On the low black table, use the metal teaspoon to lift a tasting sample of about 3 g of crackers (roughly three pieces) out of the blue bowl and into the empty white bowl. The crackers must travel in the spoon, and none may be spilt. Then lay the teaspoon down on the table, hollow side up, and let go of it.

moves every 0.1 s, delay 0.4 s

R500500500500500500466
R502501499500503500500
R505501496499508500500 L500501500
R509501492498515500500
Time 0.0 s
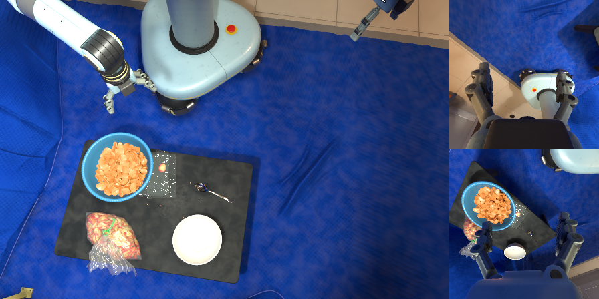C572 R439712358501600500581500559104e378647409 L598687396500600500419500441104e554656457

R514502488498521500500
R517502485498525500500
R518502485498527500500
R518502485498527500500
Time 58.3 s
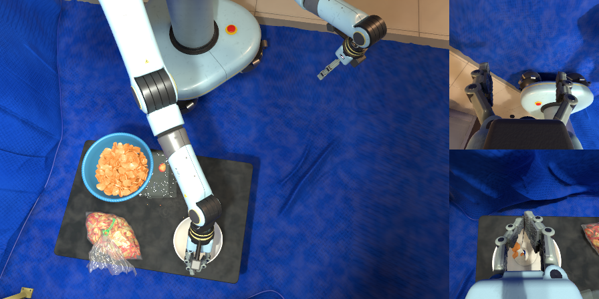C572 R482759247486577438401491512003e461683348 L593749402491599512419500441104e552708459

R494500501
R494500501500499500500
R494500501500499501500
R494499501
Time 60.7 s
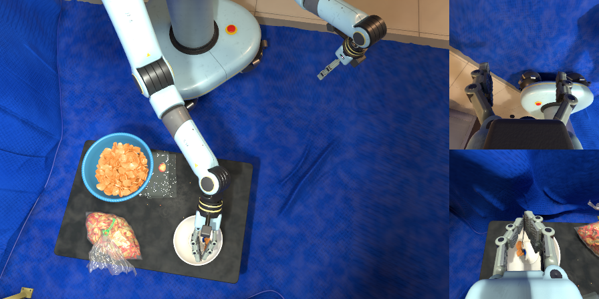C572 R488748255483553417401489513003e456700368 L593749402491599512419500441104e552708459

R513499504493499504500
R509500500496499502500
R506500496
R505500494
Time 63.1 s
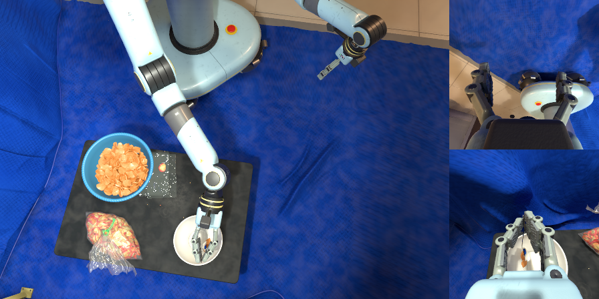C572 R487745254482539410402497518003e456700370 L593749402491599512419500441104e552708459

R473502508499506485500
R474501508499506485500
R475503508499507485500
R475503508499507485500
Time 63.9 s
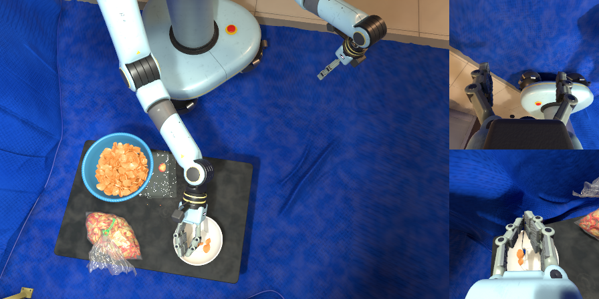C572 R474746257483542411407523528003e444705375 L593749402491599512419500441104e552708459

R500500500
hold
hold
R508502493507495507500
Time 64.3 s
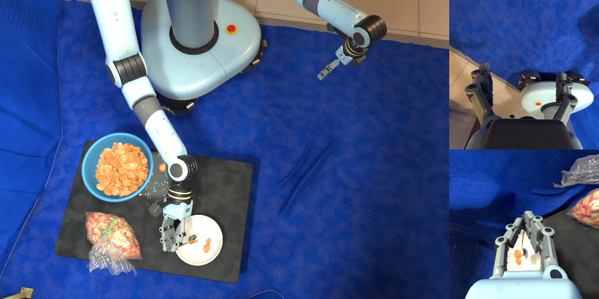C572 R465748261484544412415540535003e435706378 L593749402491599512419500441104e552708459

R517504485514490513500
R521506482517487515500
R521509484518487514500
R520511484517487513500
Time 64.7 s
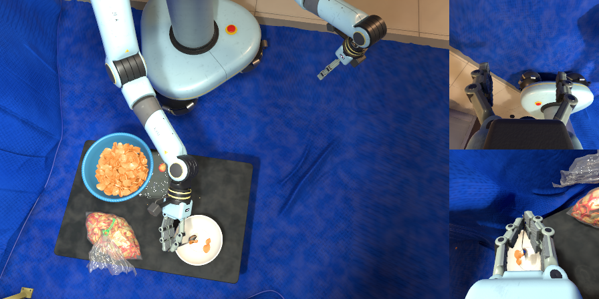C572 R465748261484544412416540535003e435706378 L593749402491599512419500441104e552708459

R521513484516487512500
R520517486516488511500
R518518488515489510500
R512514492510492506500
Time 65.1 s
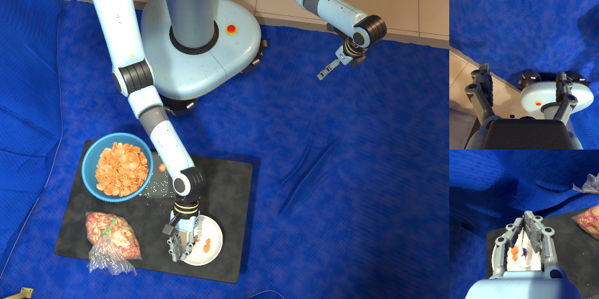C572 R473750254487560421405515527003e443701367 L593749402491599512419500441104e552708459

R505509497505496503500
R501506500
R501504500
R501502500
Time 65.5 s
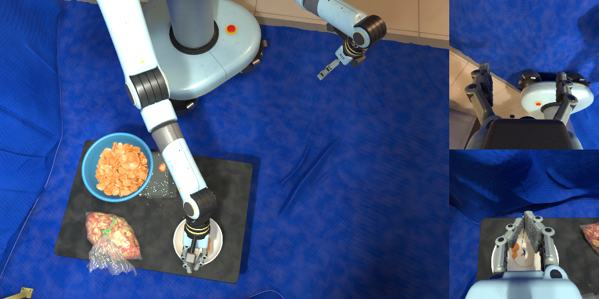C572 R481757247489574434401494510003e456688353 L593749402491599512419500441104e552708459

hold
hold
hold
hold
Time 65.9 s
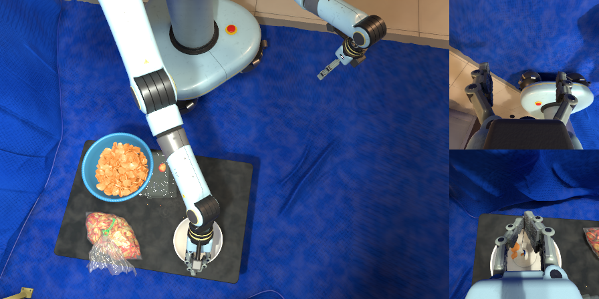C572 R483760246489577437401491506003e460682348 L593749402491599512419500441104e552708459

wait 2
R498501500
R496502500
R494501501501499500500
R494500501
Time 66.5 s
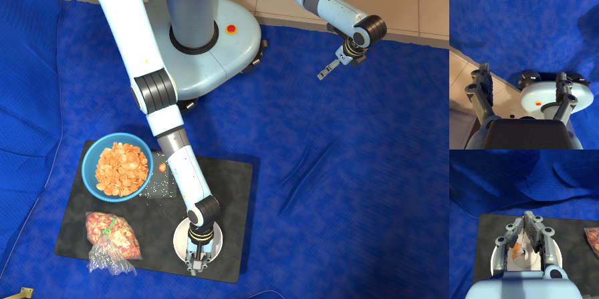C572 R483760246489577437401491506003e461682348 L593749402491599512419500441104e552708459

R494500500500499501500
R494500500
R494500501
R494500501
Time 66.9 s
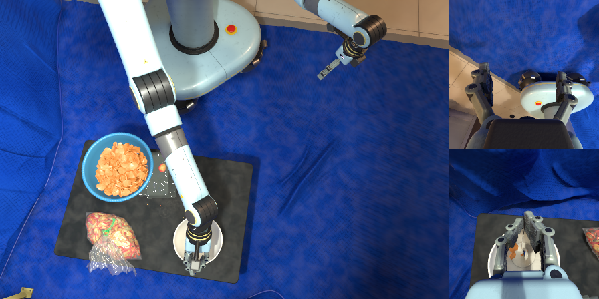C572 R481761246489578438401491506003e459683348 L593749402491599512419500441104e552708459

R495497501499500500500
R494494502497501499500
R493488504494505496500
R490484507492508493500
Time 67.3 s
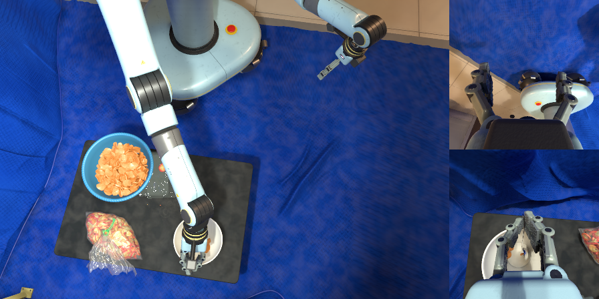C572 R479761247489577438401490505003e457685350 L593749402491599512419500441104e552708459

R486480510489512489500
R483478513486515486500
R483479515484516483500
R483482516484515482500
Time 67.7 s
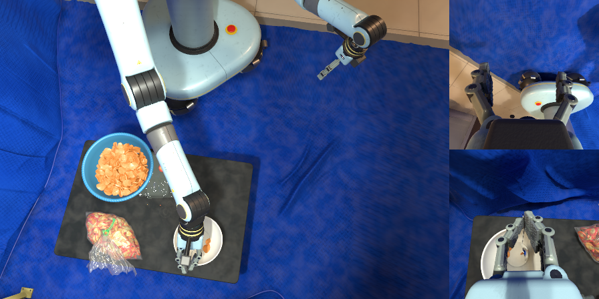C572 R476757248489574434401495510003e452690354 L593749402491599512419500441104e552708459

R483487516486514481500
R485490515487513480500
R486494515488513480500
R487497515488512479500
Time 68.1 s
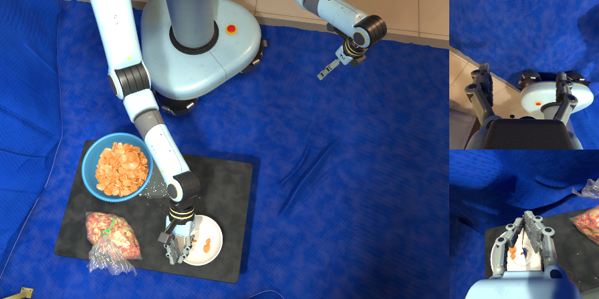C572 R469748254489562423406520529003e440700366 L593749402491599512419500441104e552708459

R488500514488512477500
R490502514488511476500
R492506513489511476500
R494508512490509477500
